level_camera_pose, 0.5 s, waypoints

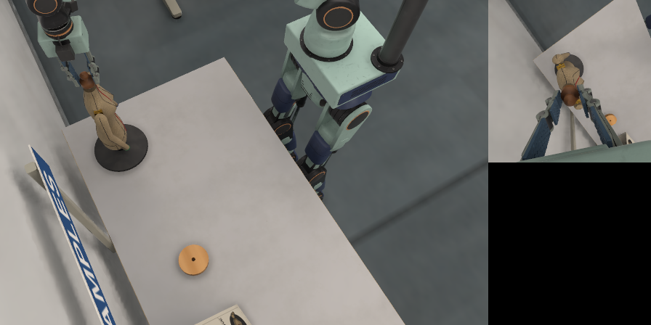R -395 945 679, 0 100 0, 98 0 19, 36. Base. Camera 1344, 1 91 42, 100 -1 0
R401736420500600500598500519036 B500500500

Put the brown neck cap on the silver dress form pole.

R401737420500600500598500519024
